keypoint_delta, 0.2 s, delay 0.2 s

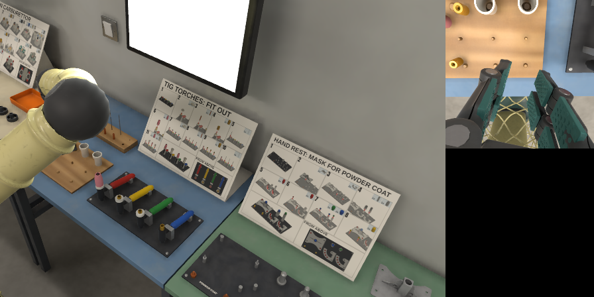R -437 864 983, 0 100 -1, 62 -1 -79, 33. Base. Camera 1026, 6 64 76, 100 -10 0

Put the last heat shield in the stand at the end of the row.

R432519550503499505496500499 B500500500
